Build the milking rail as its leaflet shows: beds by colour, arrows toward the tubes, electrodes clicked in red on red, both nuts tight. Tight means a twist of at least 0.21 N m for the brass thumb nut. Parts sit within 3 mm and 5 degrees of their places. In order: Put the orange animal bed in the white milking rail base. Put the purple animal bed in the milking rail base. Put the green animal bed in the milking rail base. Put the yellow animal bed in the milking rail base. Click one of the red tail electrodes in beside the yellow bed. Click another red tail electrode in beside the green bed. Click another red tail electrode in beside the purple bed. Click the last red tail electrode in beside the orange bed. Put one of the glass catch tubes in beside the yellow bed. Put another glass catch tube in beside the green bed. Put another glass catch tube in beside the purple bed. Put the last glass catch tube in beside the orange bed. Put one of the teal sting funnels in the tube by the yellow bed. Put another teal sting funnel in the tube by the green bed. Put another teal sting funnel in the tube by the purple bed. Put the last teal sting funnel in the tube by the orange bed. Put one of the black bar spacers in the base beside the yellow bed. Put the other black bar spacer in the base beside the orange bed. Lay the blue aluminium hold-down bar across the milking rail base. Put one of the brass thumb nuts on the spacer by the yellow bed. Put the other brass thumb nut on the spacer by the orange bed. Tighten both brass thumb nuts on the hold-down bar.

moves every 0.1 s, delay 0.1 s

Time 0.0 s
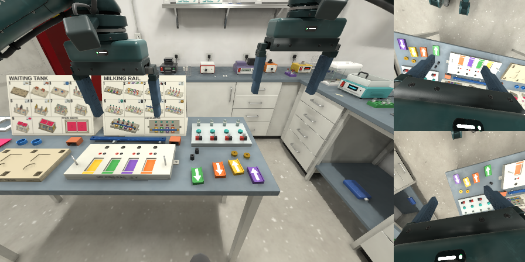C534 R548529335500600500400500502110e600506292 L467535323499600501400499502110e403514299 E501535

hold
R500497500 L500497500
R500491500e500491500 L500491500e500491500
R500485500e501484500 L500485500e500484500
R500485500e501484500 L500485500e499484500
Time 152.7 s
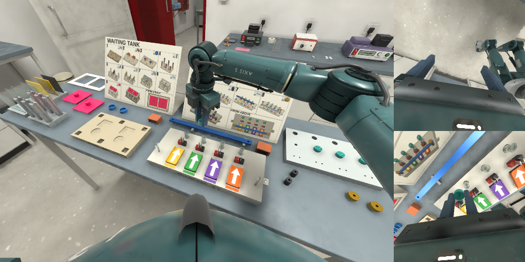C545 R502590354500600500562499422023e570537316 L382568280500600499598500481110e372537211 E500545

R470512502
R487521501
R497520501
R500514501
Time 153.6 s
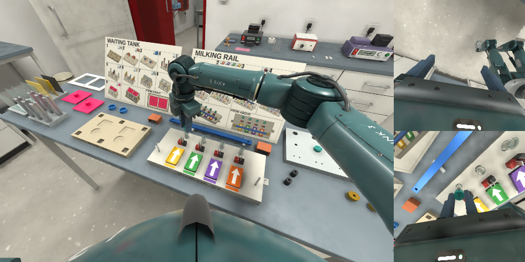C545 R491598355500600500562500422023e556541317 L382568280500600499598500481110e372537211 E500545

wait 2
R499500500
R499501500
R499503500
R499504500
R500504501
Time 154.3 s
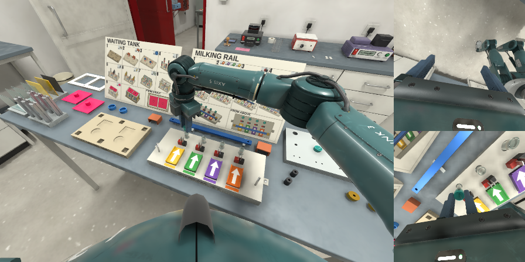C545 R491599355500600500562500422023e556541317 L382568280500600499598500481110e372537211 E500545

R500505501
R500506501
R500506500
R500505500
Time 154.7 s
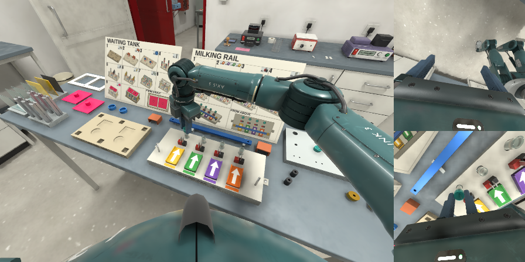C545 R491601355500600500562500422023e555543317 L382568280500600499598500481110e372537211 E500545

R500504499
hold
R500501500
hold
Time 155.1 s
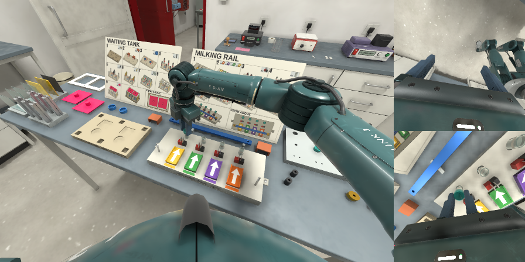C545 R491602355500600500562500422023e556543317 L382568280500600499598500481110e372537211 E500545

hold
hold
R500500500500500500515
R500500500500500500511
hold
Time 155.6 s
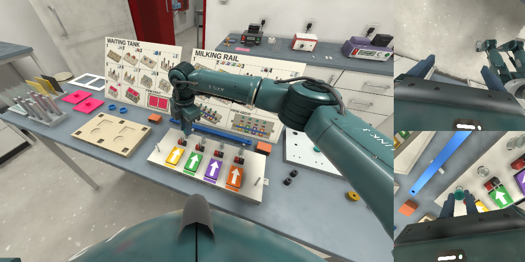C545 R491603355500600500562500422029e556543317 L382568280500600499598500481110e372537211 E500545

hold
R500495500
R501487500
R510481499500500500505
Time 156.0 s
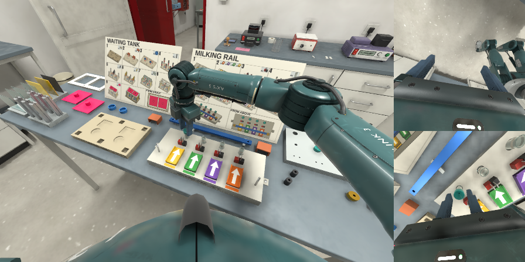C545 R491601355500600500562500422034e556543317 L382568280500600499598500481110e372537211 E500545

R525480498
R539486496
R548494493500500500500
R552500492
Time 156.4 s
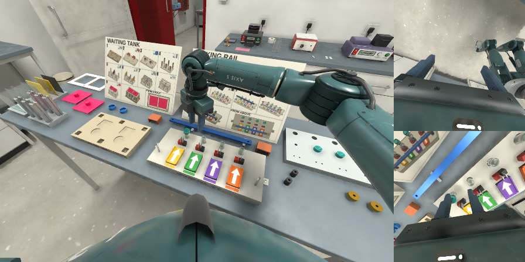C545 R500594354500600500562500422039e566540317 L382568280500600499598499481110e372537211 E500545

R554504492
R555506493
R554506495
R554504495
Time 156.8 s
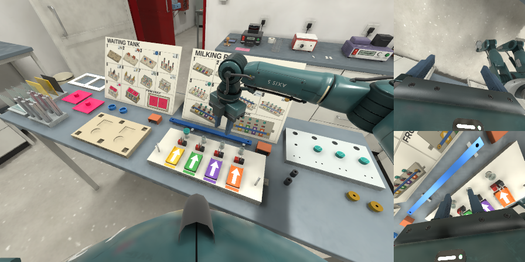C545 R526596350500600501562501422039e588540311 L382568280500600499598499481110e372537211 E500545

R555501495
R555501494
R554502493
R554504493e533496471
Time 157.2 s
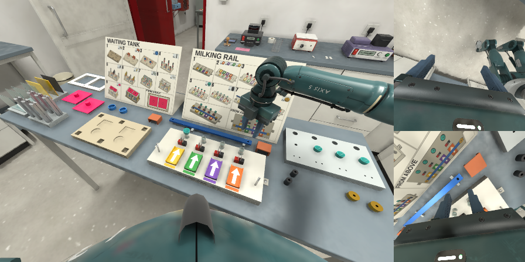C545 R550597348500600501562500422039e606541301 L382568280500600499598499481110e372537211 E500545

R553504494
R553503494
R553503494
R553503495
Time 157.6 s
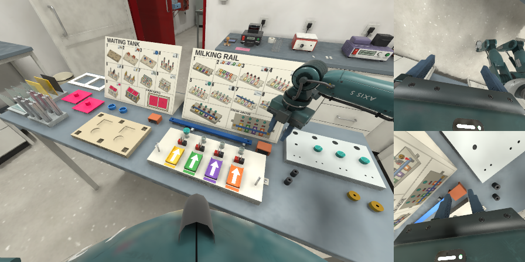C545 R573598345500600500562500422039e619540288 L382567280500600499598499481110e372537211 E500545

R553503496
R554503496
R555503496
R550506496
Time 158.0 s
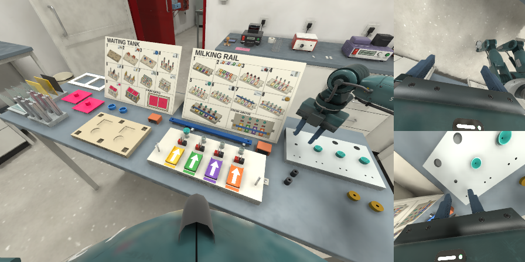C545 R596599343500600500562500422039e627540276 L382567280500600499598499481110e371537211 E500545

R541511497
R528516498
R513519499
R503516500
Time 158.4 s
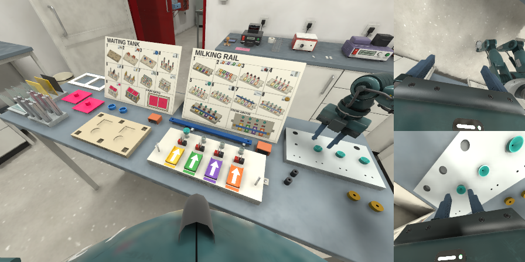C545 R612604342500600500562500422039e630541270 L382567280500600499598500481110e371537211 E500545

hold
hold
hold
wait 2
R499504499
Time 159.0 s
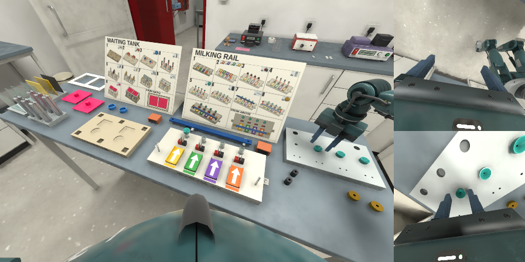C545 R612607342500600500562500422039e630542270 L382567280500600499598500481110e371537211 E500545

R498508498
R500510497
R501509498
R500506499
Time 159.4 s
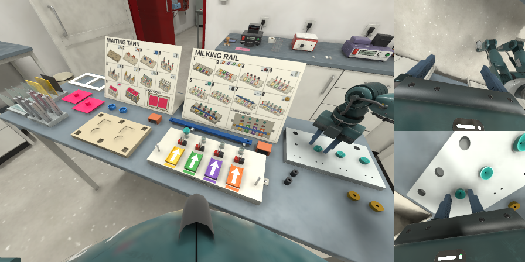C545 R612610341500600500562500422039e630542269 L382567280500600499598500481110e371537211 E500545

hold
hold
R500500500500500500480
hold
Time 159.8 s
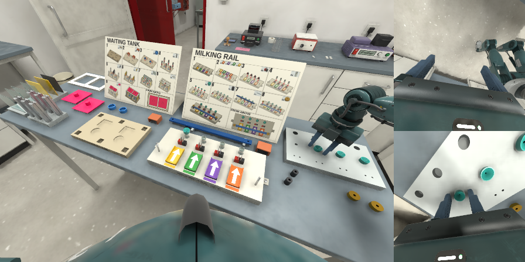C545 R612612341500600500562500422039e630543269 L382567280500600499598500481110e371537211 E500545

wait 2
R500500500500500500491
hold
R500499500
R500494500
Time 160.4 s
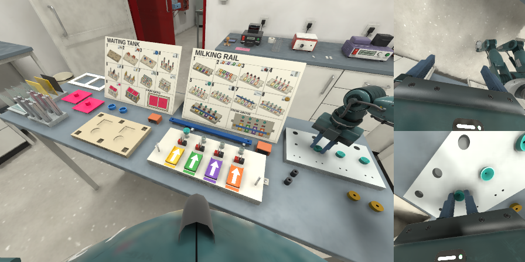C545 R612612341500600500562500422024e630543269 L382567280500600499598500481110e371537211 E500545

R500488500e501493499
R500485500
R500486500
R500492500
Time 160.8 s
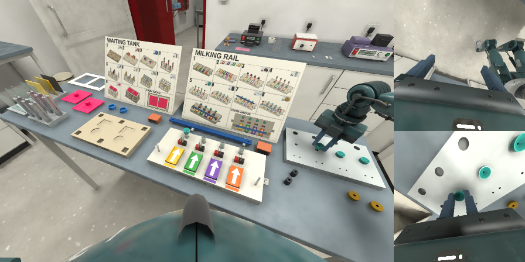C545 R612607341500600501562500422024e630541269 L382567280500600499598500481110e372537211 E500545

hold
hold
R497492500
R492484500
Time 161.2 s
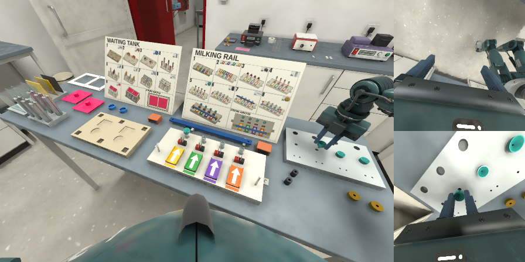C545 R612605341500600500562500422024e630540269 L382567280500600499598500481110e371537211 E500545

R478483501
R461488503
R452492504
R449493505
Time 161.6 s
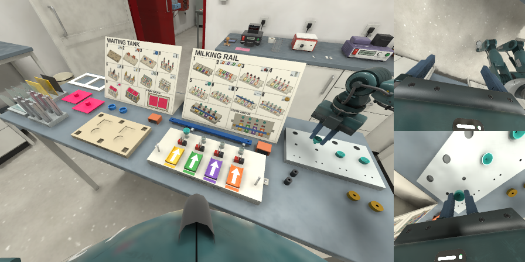C545 R602599342500600501562500422024e629539272 L382567280500600499598500481110e371537211 E500545

R447492506
R444492506
R445493504e480495530
R447493503e478495529
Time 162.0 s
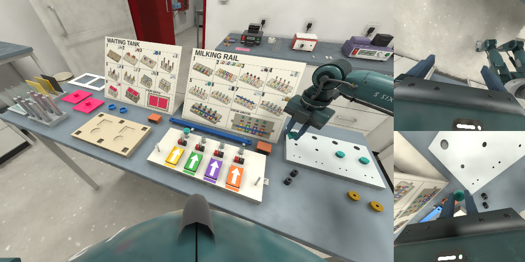C545 R579596344501600500562500422024e623540283 L382567280500600499598500481110e371537211 E500545

R447493502500500500504
R447493502
R446494503
R446496503
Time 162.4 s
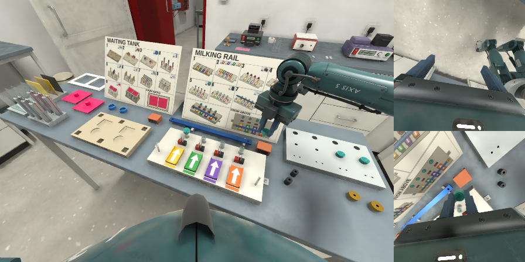C545 R556593345501600500562500422024e612538295 L382567280500600499598500481110e371537211 E500545

R446496502
R446494502
R445495504
R446498506
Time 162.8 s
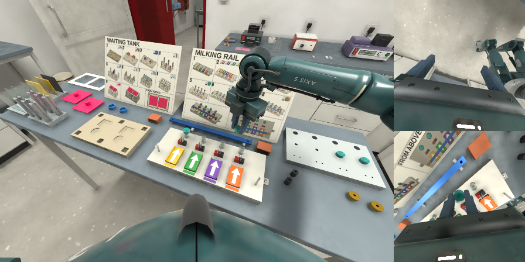C545 R536591346501600500562499422024e596538307 L382567280500600499598500481110e371537211 E500545

R448498506
R453500504
R470510501
R488521500
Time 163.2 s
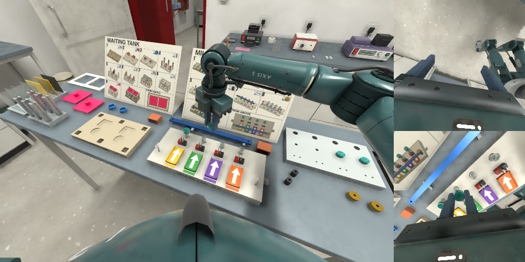C545 R510590348501600500562499422024e577537315 L382567280500600499598500481110e372537211 E500545

R497521500
R499514500
R499506500
R500502500
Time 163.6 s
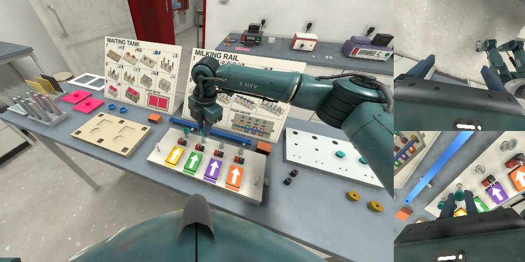C545 R507597348501600500562500422024e574541315 L382567280500600499598500481110e371537211 E500545

hold
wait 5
R501501500
R501502501
R501504501
